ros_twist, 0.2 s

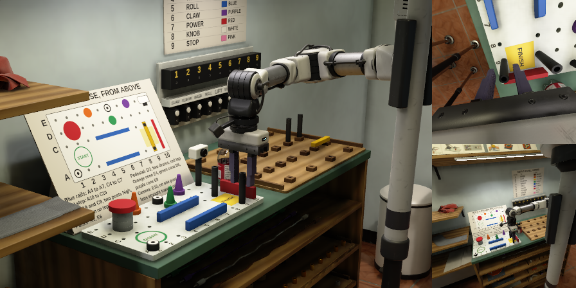R 425 352 74, 0 0 -100, 90 43 0, 34. Base. Camera -830 1109 568, 85 -46 -27, -48 -88 1

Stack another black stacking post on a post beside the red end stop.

twist: {linear: {x: 0.025, y: -0.036, z: 0.189}, angular: {x: 0.00, y: 0.00, z: 0.00}}
gripper: {position: 0.034}
cmd_vel: {linear: {x: 0.000, y: 0.000}, angular: {z: 0.00}}
